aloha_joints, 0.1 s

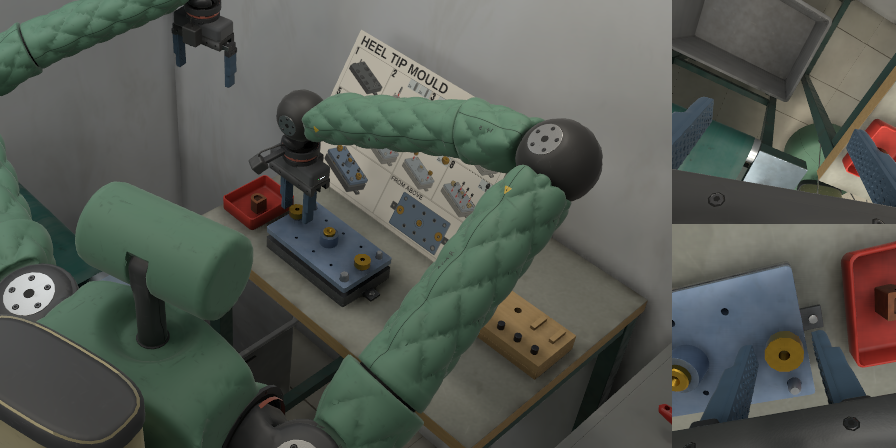R joints 126 15 -111 112 -60 69 98, 591 127 72, -1 0 -100, 23 97 0, 45. L joints 103 64 -79 102 100 -110 41, 719 439 183, 1 0 -100, 0 -100 0, 110. Torso joints 451. Camera -594 -631 1283, 65 37 -66, 54 -84 6
[1.796, 1.115, -1.382, 1.788, 1.749, -1.919, 0.713, 1.00, 2.191, 0.254, -1.946, 1.955, -1.050, 1.197, 1.718, 0.41, 0.451]

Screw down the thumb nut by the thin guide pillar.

[1.796, 1.115, -1.382, 1.788, 1.749, -1.919, 0.713, 1.00, 2.191, 0.252, -1.945, 1.954, -1.049, 1.199, 1.718, 0.39, 0.451]
